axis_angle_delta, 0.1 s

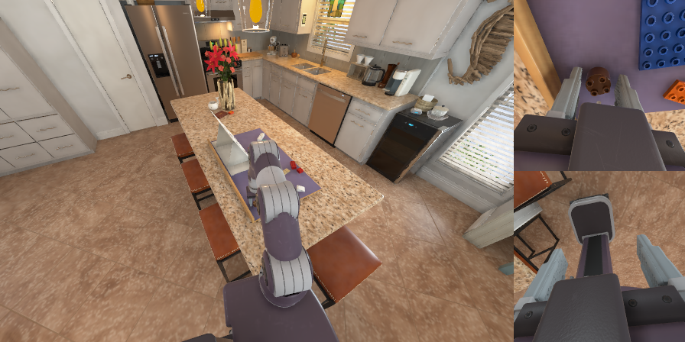R 330 -114 1220, 0 0 -100, 0 -100 0, 94. L 87 615 952, 0 0 -100, 99 -10 0, 46. Base. Head 76 45. Camera -40 82 1743, 17 69 -70, 97 -24 0

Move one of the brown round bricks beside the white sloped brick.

right position: 0.0 0.0 0.0
left position: 0.0 0.0 0.0; gripper: 0.6
